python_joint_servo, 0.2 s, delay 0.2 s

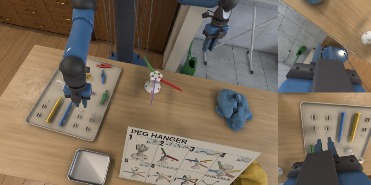R joints 12 15 81 -5 -87 3, 555 -334 909, 14 -12 -98, -27 -96 8, 22. L joints 20 -6 122 5 -102 -19, 416 320 992, 25 0 -97, 0 -100 0, 24. Torso joints 806. Camera 852 -205 1556, -41 19 -89, 24 97 9
right.servo_j([0.204, 0.269, 1.413, -0.092, -1.514, 0.060])
right.gripper.move(0.022)
left.servo_j([0.355, -0.112, 2.126, 0.088, -1.779, -0.331])
left.gripper.move(0.024)
torso.move(0.806)

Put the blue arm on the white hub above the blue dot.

right.servo_j([0.378, 0.314, 1.297, -0.035, -1.370, 0.109])
